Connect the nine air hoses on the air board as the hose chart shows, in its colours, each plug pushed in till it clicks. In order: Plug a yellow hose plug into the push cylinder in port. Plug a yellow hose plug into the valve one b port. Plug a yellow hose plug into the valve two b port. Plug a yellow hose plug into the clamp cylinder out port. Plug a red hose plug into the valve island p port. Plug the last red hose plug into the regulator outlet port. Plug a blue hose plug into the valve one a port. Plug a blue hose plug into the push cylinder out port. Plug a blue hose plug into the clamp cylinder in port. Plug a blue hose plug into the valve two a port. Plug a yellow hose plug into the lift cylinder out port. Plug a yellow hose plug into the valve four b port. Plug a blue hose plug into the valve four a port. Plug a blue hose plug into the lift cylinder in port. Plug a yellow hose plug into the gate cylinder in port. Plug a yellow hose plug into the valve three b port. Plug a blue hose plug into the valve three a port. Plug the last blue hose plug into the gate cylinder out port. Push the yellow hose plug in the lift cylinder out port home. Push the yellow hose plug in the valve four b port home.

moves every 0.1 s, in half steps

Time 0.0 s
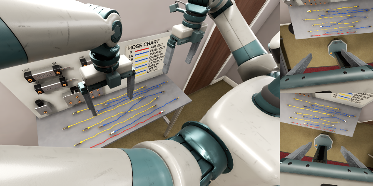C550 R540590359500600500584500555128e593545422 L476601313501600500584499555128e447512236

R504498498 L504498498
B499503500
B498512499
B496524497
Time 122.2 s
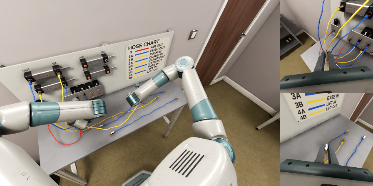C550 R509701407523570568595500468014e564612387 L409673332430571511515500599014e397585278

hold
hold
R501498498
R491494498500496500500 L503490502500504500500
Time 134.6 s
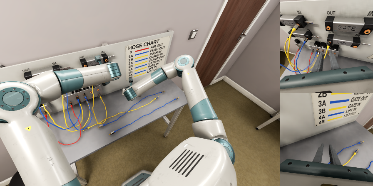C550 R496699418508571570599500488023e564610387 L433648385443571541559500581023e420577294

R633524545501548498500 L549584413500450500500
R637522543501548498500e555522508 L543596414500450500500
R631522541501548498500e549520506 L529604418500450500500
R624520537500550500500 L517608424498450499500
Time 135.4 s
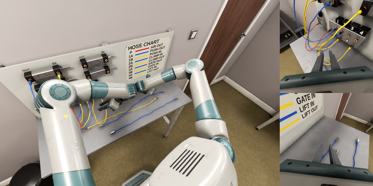C550 R536707432544571556579500438023e580617389 L442682362430571504506500600023e432592311

R591512524501548498500 L508618432500452500500
R589512523500548500500 L505618433500452500500
R594510524500546500500 L496614443500452500500
R592510522500542500500 L487604459500456500500
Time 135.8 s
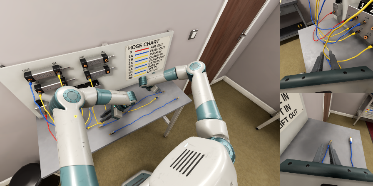C550 R551709437557571542559500419023e585620389 L442701351431571485479500598023e433607317

R573506517501534498500 L480574484500466500500
R547504509501524498500 L478542503500476500500
R522500502 L483516509500486500500
hold
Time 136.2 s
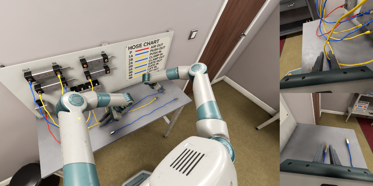C550 R560711440563570532546500411023e588623390 L439711351434571474463500593023e432616319

hold
L500498500
hold
hold
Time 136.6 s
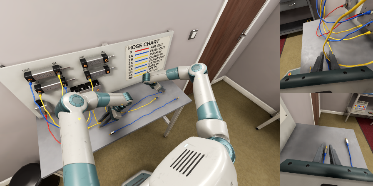C550 R561711440564570532545500411023e588623390 L439711351435571473462500592023e432617319

R500510497500506500500 L501510496501494498500
R502522494500512500500 L503522492501488498500
R502534494500514500500 L503534492501486498500
R502538494500512500500 L503536492500488500500
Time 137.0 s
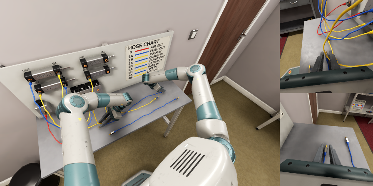C550 R561714439565570529541500409023e586625390 L439714351436571470458500591023e432620320

R502534497 L504536495
R504530495 L502530497
L501520496
R501508496
